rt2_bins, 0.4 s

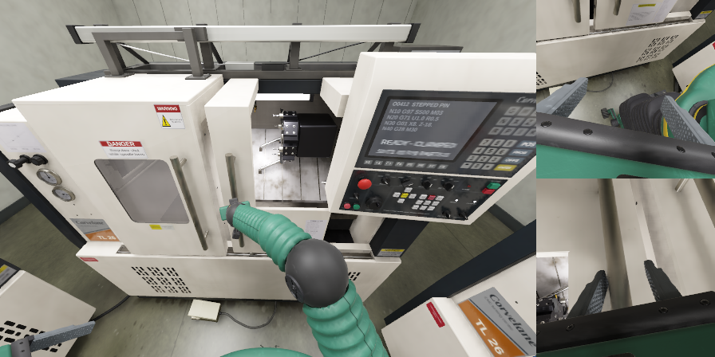R 659 162 1331, 70 25 -67, -34 94 -1, 56. L 190 382 1394, 47 -43 -77, -52 -84 15, 110. Base. Head 1 39. Camera 127 -4 1929, 78 2 -63, 3 -100 0

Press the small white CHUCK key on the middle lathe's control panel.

0 88 108 136 132 130 120 214 128 128 128 128 128 128 0 128 128 128 128 128
